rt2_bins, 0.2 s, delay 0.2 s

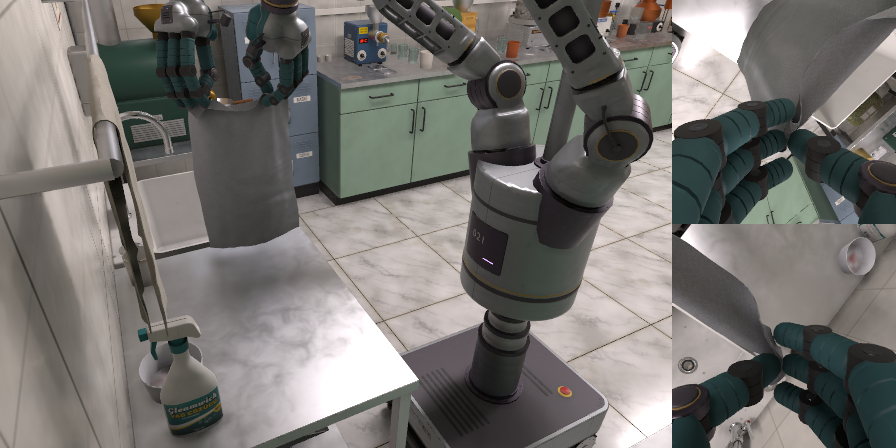R 853 -377 1343, 14 30 -94, 74 61 30, 0, tips 0 -18 230, 37 2 233, 0 10 235, -37 0 233. L 649 -352 1343, -1 -40 -92, 64 -71 30, 0, tips 0 19 230, 37 -1 233, 0 -9 235, -37 -2 233. Camera 1035 856 1695, -36 -78 -52, -91 42 0

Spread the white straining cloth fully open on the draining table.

0 128 133 124 129 129 131 255 128 128 128 128 128 128 128 128 128 128 128 128 127 131 124 124 129 130 255 128 128 128 128 128 128 128 128 128 128 128 128
